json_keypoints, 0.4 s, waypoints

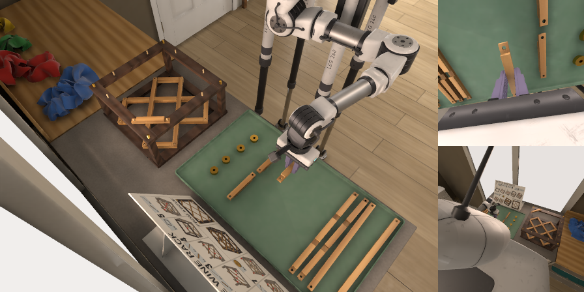R 565 322 88, 0 0 -100, 1 -100 0, 15. Base. Camera 1024 527 934, -35 -41 -84, -72 70 -4
{"arm": {"points": [564.7, 321.7, 208.1, 565.0, 339.2, 88.1, 565.2, 304.1, 88.1]}, "base": [0.0, 0.0, 0.000]}

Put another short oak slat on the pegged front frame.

{"arm": {"points": [565.5, 319.4, 246.2, 565.7, 329.4, 126.2, 565.8, 309.3, 126.2]}}
